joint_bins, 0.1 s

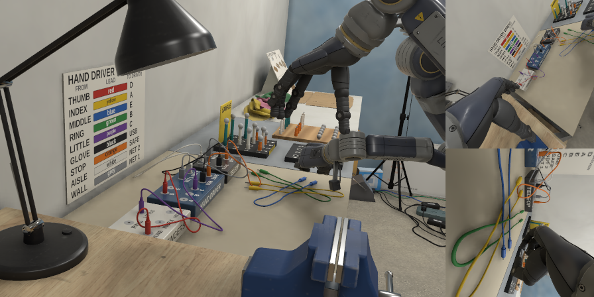R joints 4 -26 -2 118 -61 -77 16, 252 -403 49, -39 -69 -60, 87 -49 0, 9, tips 17 30 106, 18 64 108, 7 43 75, -10 40 66, -21 39 60. L joints 47 78 -49 99 86 -93 -9, 480 168 338, 5 2 -100, -59 81 -2, 96, tips 15 12 123, 21 -106 124, 4 -106 125, -13 -107 122, -28 -104 102. Torso joints 599. Base. Camera 745 901 500, -15 -95 -28, -99 14 6

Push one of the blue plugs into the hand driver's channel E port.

128 127 129 127 128 130 129 24 128 129 127 128 128 128 128 128 128 128 128 128 128 128 128 128 128 128 128 128 128 128 255 128 128 128 128 128 128 128 128 128 128 128 128 128 128 128 128 128 128 128
